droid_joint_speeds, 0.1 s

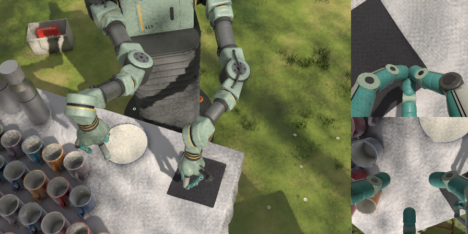R joints 89 -22 63 69 38 152 -17, 599 -259 276, 0 0 -100, 0 100 0, 56, tips 0 -36 147, 31 18 146, -31 18 146. L joints 75 7 -78 54 -138 83 -7, 681 12 66, 28 -16 -94, 82 -47 33, 0, tips 0 7 146, 7 -5 147, -8 -5 146. Torso joints 297. Camera 1193 -54 1278, -56 4 -83, 15 99 -5

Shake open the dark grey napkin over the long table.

[0.00, 0.00, 0.00, 0.00, 0.00, 0.00, 0.00, 0.60, 0.000, 0.000, 0.000, 0.000, 0.000, 0.000, 0.000, 0.000, 0.000, -0.02, -0.11, 0.01, -0.17, 0.01, -0.06, -0.04, 0.66, 0.000, 0.084, -0.004, 0.085, -0.043, -0.003, -0.081, -0.047, -0.003, 0.000]
